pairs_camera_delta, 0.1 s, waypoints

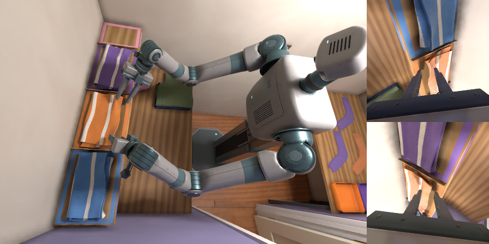R -285 -111 822, -60 69 41, 72 25 65, 40. L -287 72 756, -63 -16 76, -72 -24 -65, 41. Base. Camera 1202, 17 -34 -92

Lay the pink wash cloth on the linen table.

R: position x=+22 y=-5 z=-7 rotation rx=-0.3 ry=-5.4 rz=+1.8 grip=-2 | L: position x=+22 y=-1 z=-9 rotation rx=+0.7 ry=-4.9 rz=+2.7 grip=-4 | base forward=+0 left=+0 turn_left=+0.0
